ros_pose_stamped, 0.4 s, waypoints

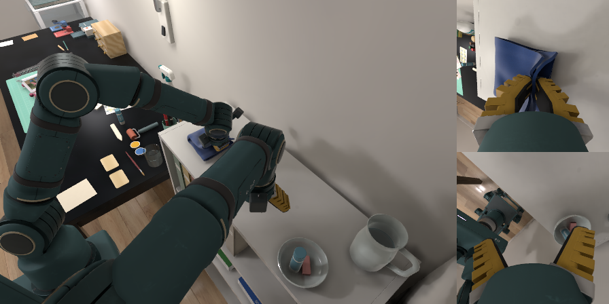R 485 -122 147, 0 0 -100, 80 -60 0, 87. L 590 183 41, 20 42 -89, 2 -91 -42, 2. Camera 250 -358 689, 39 55 -74, 80 -60 -2
right_pose: {position: {x: 0.4846, y: -0.1221, z: 0.1466}, orientation: {x: -0.895, y: -0.447, z: 0.001, w: 0.000}}
right_gripper: {position: 0.0872}
left_pose: {position: {x: 0.5895, y: 0.1829, z: 0.0411}, orientation: {x: -0.971, y: 0.012, z: -0.102, w: 0.215}}
left_gripper: {position: 0.0021}

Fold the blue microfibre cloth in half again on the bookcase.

right_pose: {position: {x: 0.4846, y: -0.1219, z: 0.1464}, orientation: {x: -0.895, y: -0.447, z: 0.001, w: 0.000}}
right_gripper: {position: 0.0867}
left_pose: {position: {x: 0.5895, y: 0.1827, z: 0.0411}, orientation: {x: -0.971, y: 0.013, z: -0.101, w: 0.214}}
left_gripper: {position: 0.0301}
